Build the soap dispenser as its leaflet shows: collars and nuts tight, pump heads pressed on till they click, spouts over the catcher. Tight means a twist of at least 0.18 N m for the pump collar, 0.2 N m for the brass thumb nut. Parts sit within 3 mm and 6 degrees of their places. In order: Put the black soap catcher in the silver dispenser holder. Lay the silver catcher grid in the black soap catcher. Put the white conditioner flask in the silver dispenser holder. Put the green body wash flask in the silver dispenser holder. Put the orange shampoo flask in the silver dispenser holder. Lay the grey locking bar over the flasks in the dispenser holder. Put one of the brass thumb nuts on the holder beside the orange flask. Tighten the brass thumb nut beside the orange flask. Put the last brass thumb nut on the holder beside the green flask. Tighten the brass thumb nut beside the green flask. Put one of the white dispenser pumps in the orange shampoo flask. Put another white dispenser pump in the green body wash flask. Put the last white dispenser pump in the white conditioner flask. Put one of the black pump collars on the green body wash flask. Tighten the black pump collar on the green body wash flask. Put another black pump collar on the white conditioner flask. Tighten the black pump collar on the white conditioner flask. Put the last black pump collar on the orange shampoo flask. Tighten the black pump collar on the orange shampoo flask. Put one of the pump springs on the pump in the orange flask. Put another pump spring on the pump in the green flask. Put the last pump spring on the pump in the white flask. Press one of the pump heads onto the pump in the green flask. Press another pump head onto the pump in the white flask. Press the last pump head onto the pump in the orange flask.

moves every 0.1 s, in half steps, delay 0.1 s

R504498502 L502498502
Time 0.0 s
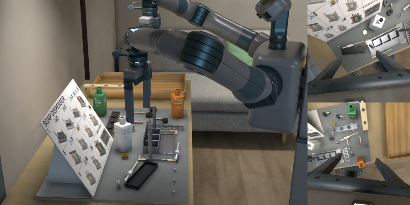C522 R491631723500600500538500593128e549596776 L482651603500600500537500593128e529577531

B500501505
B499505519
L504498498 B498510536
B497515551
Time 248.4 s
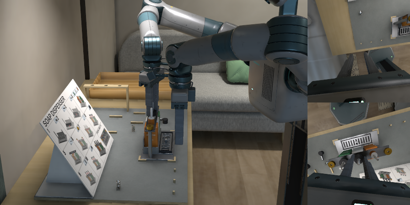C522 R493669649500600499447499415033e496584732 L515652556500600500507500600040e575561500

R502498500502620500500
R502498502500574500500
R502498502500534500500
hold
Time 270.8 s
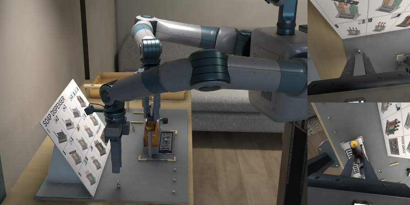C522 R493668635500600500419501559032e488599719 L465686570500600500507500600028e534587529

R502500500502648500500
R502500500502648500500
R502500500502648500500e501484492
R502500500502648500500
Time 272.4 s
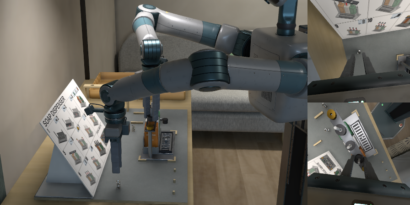C522 R493669634499600500567501426032e490588718 L465686570500600500507500600028e534588529

R504500500498648500500
R504498500498648500500e504482498
R504498500498648500500
R504500500498648500500
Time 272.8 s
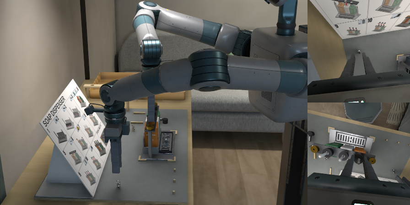C522 R493669634499600501490500401032e490585717 L465686571500600500507500600028e534588529

R504500500500648500500e504482494
R504500498500648500500
R502498498500616500500
R502498500498570500500
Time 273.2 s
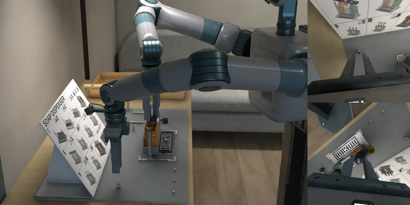C522 R493669634500600501415500447032e491581716 L465686570500600500507500600028e534588529

R502498500
hold
R502498500500502500500
hold
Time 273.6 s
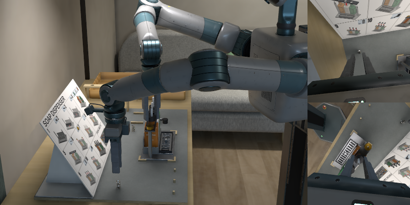C522 R493669635500600500409500458032e492580717 L465686571500600500507500600028e534588529

R502498498500500500514
R504498498500500500512
hold
hold
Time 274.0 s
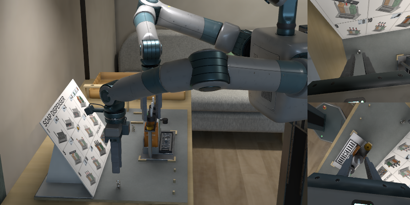C522 R493669634500600500409500459044e492580716 L465686570500600500507500600028e534588529

R502498500500486500500
R502498500500444500500e498506500
R502498502500400500500
R502498502500368500500
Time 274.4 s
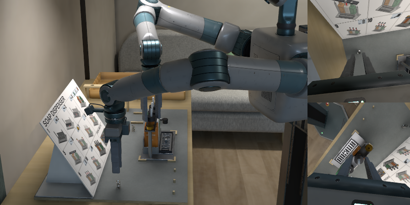C522 R493669634500600500422500438044e491581717 L465686570500600500507500600028e534588529

R502500500500356500500
R502500500498352500500e494526504
R502500500498352500500
R502498500500352500500
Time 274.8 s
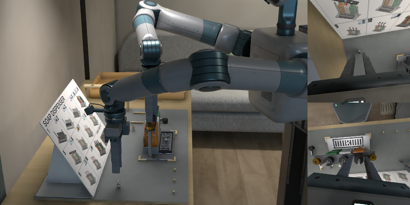C522 R493669634500600500492500400044e491585718 L465686570500600500507500600028e534588529

R502498500500350500500
R502498500500350500500e494522500
R502498500500350500500
R502498500500352500500
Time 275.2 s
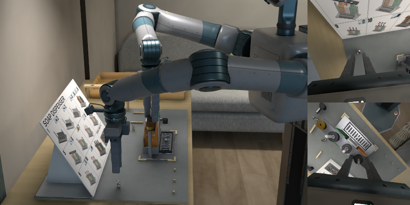C522 R493669634500600500561500421044e490588718 L465686570500600500507500600028e534588529

R502498500500352500500e496518500
R502498500498352500500
R502498500500350500500
R504500500500350500500
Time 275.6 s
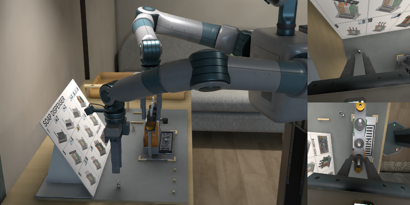C522 R493669634500600500600500493044e489591718 L465686570500600500507500600028e534588529

R504498500500350500500e496518498
R504500500500352500500
R502498500500352500500
R502498500500350500500e496520500
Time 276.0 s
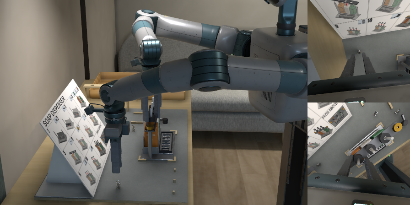C522 R493669635500600500564500577044e489594719 L465686570500600500507500600028e534588529

R502498500500350500500
R502498500500350500500e498512498
R502500500500352500500
R502498500500352500500
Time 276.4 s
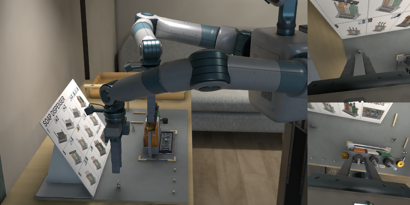C522 R493669635500600500485500599044e488597719 L465686570500600500507500600028e534588529

R502498500500352500500
R502498500500350500500e498512494
R502500500500350500500
R502498500500356502500
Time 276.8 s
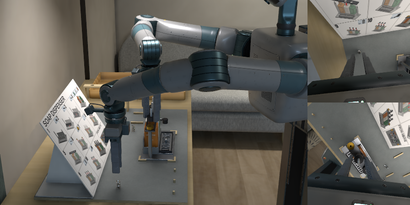C522 R493669635501600500422501563044e488599719 L465686571500600500507500600028e534588529

R504498500500394502500
R504498500500438502460
R502498500500476500460
R502498500500494500490
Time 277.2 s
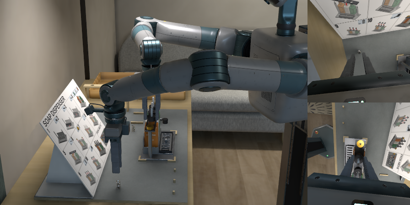C522 R493669635500600500401500511033e488600719 L465686571500600500507500600028e534588529

R502498500500500500490
R502498500500506500490
R502498500500542500500
R502498500500588500500e500494498
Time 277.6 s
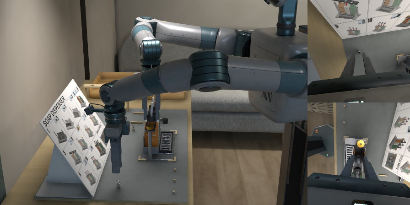C522 R493669635500600500401500512033e488601719 L465686570500600500507500600028e534588529

R502498500500624500500
R502498500500642500500e502484496
R502498500500646500500
R502498500500648500500
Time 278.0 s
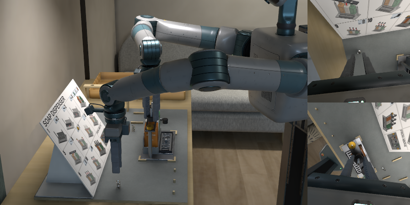C522 R493669635500600500429501571033e488599719 L465686570500600500507500600028e534588529

R504498500502650500500e500488496
R504498500502650500500
R504498500502650500500
R504498502500650500500e502486496
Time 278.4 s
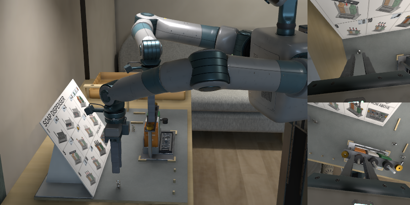C522 R493669634500600500506500600033e488597719 L465686570500600500507500600028e534587529

R502498502500650500500
R502498502500650500500
R504498502502648498500e502484494
R504498502502648498500
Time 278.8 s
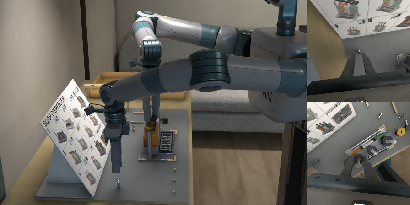C522 R493669634500600499585501553033e489594719 L465686570500600500507500600028e534588529

R504498502502648498500
R504498500500650500500e502484494
R504498500500650500500
R504498502500650500500
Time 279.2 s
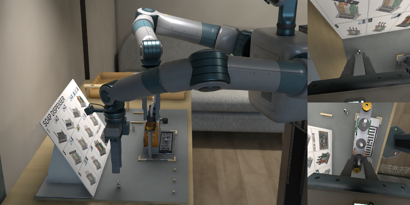C522 R493669634499600500599501483033e489592719 L465686570500600500507500600028e534588529

R504498500500650498500e502486496
R504498500500650498500
R504498500500648498500e503480492
R504498500500648500500
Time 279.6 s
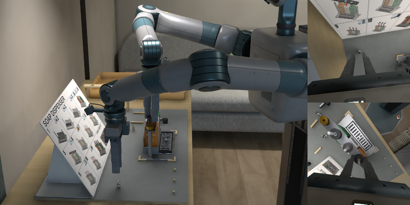C522 R493669634500600500543500410033e490588718 L465686571500600500507500600028e534588529

R504500500500648500500
R504500500500650500500e503480492
R502498500500650500500
R502498500500650500500
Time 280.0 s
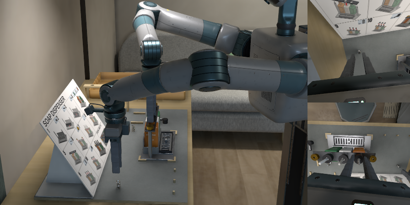C522 R493669634500600500472500404033e490585718 L465686571500600500507500600028e534588529

R502498500500650500500
R502498500500620500500
R502498500500574500500
hold
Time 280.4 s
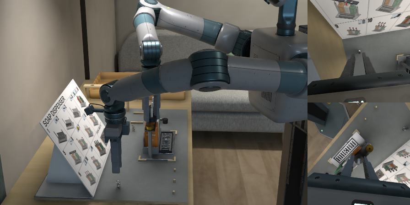C522 R493670634500600500413500451033e491582717 L465686570500600500507500600028e534588529

R502498500500510500500
hold
hold
R504498500500500500514
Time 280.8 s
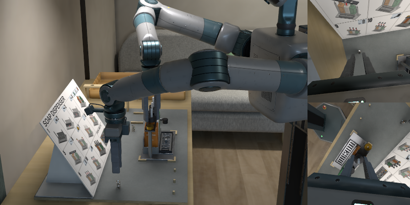C522 R493670634500600500409500458033e491582717 L465686570500600500507500600028e534588529

R504498500500500500511
hold
R502498500
R502498500500490500500
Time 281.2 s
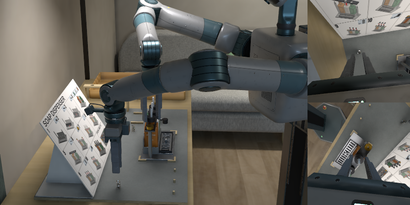C522 R493670634500600500409500458044e491582717 L465686570500600500507500600028e534588529

R502498500500450500500e498504498
R502498500500404500500
R502498500500370500500
R502498500500356502500
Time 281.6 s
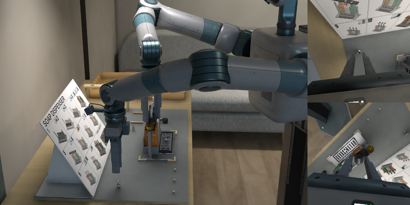C522 R493669634501600500427500432044e491582717 L465686570500600500507500600028e534588529

R502500500500352500500e494522498
R502498500500352500500
R502498500500352500500
R502498500498352500500
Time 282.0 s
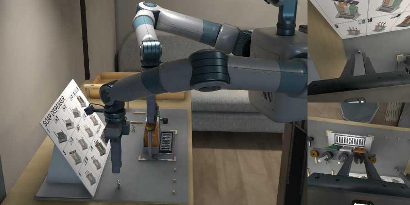C522 R493670634500600501500501400044e490586717 L465686570500600500507500600028e534588529

R502498500498350500500e496520500
R502498500500350500500
R502498500500350500500
R504498500500352500500
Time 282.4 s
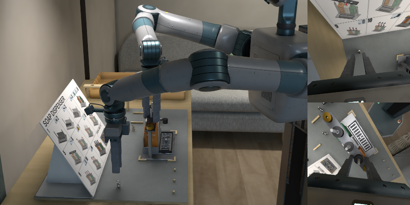C522 R493669634500600500575500434044e490589718 L465686571500600500507500600028e534588529

R504498500500352500500e496520498
R504500500500350500500
R502500500500350500500
R502498500500350500500e496520500
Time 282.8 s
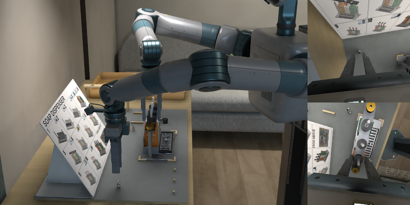C522 R493670634500600500599500512044e489592718 L465686570500600500507500600028e534588529

R502498500500352500500
R502498500500352500500
R502498500500352500500e498514496
R502498500500350500500
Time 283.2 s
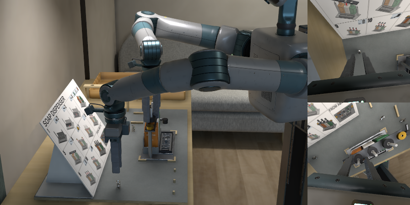C522 R493669635500600500557500582044e489595719 L465686570500600500507500600028e534588529

R502498500500350500500
R504498500500350500500e496518500
R504500500500352500500
R502498500500352500500
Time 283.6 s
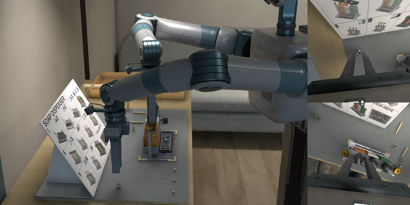C522 R493669635500600500476500597044e488597719 L465686570500600500507500600028e534588529

R502500500500352500500e498514496
R502498500500350500500
R502498500500354500500
R502498500500388502500
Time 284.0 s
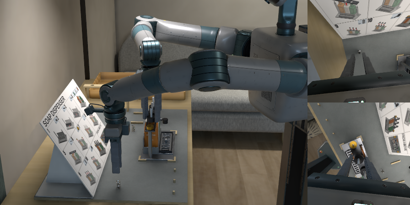C522 R493670635501600500412501547044e488600719 L465686570500600500507500600028e534588529

R502498500500434502460
R502498500500472502460
R502498500500492500460
R502498500500498500490
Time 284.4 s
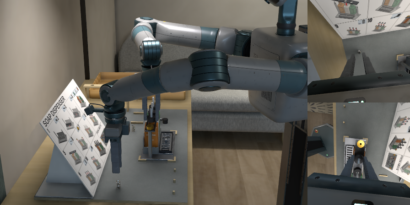C522 R493670635500600500400500509032e488601719 L465686571500600500507500600028e534588529

R504498500500504500490
R504498500500538500490e500494498
R504498500500582500500
R502498500500618500500
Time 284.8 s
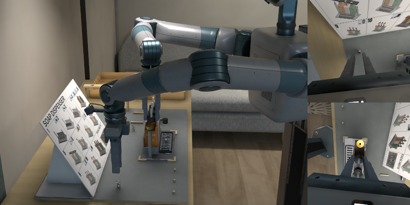C522 R493670635500600500402500519032e488601719 L465686571500600500507500600028e534588529

R502498500500636500500e502486494
R502498500500642500500
R502498500500644500500
R502498500500644500500
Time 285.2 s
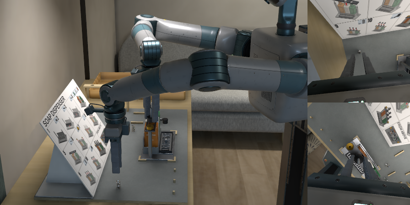C522 R493670635500600500441500581032e488599719 L465686570500600500507500600028e534588529

R502498500500644500500e502486496
R502498500500644500500
R502498500500644500500
R502498500500644500500
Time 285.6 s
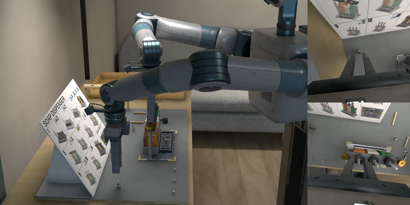C522 R493670634500600500529500596032e489596719 L465686570500600500507500600028e534588529

R502498500500644500500e500490496
R504498500500644500500
R504498502500644500500e502484496
R504498502500644500500
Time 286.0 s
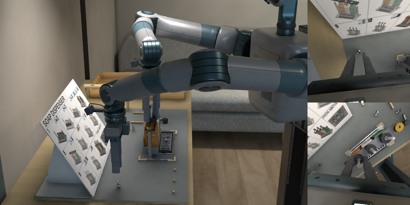C522 R493670634499600500584501554032e489595719 L465686570500600500507500600028e534588529

R504498502500644498500
R504498500500646498500e502484494
R504498500500646498500
R504498500500644498500
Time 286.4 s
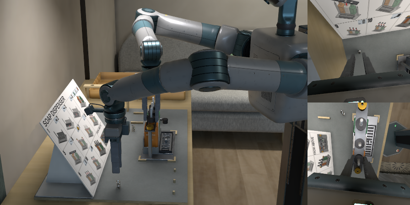C522 R493670634499600500597500475032e489592719 L465686571500600500507500600028e534588529

R504498500500644498500
R504498500500644498500e502486494
R504498500500644500500
R504498500500644500500
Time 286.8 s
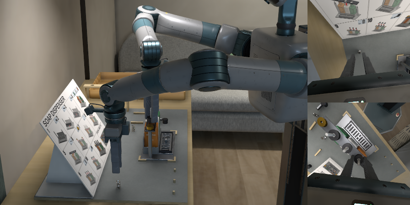C522 R493670634500600500539500408032e490589718 L465686571500600500507500600028e534588529

R504498500500642500500e503480490
R504498500500608498500
R504498500500566498500
hold
